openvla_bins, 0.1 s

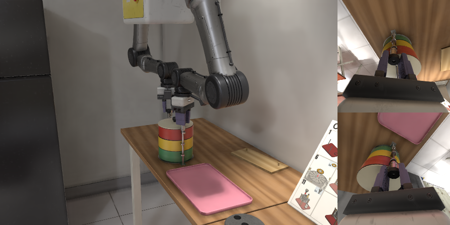R 56 33 1238, 1 96 27, -51 24 -83, 26. L 1 -16 1400, 2 96 28, 100 1 -10, 26. Base. Camera 562, -1 -96 -27

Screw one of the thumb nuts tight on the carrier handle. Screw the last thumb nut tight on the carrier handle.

128 128 128 129 168 139 0 128 128 128 128 168 139 0 128 128 128
